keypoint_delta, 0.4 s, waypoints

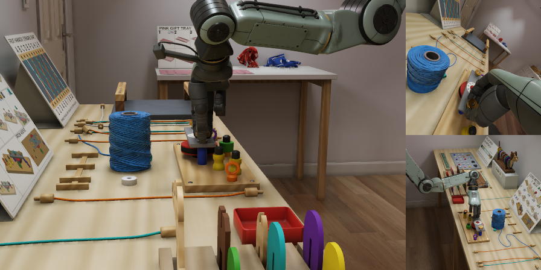R 1 232 1103, 0 100 0, 2 0 100, 19, tips 20 36 148, 30 75 149, 8 75 149, -13 51 68. Camera 318, 0 21 98, 100 -1 0

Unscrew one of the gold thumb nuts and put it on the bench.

R500499501514500519486500480t502523493i499490497m500489496r500500500
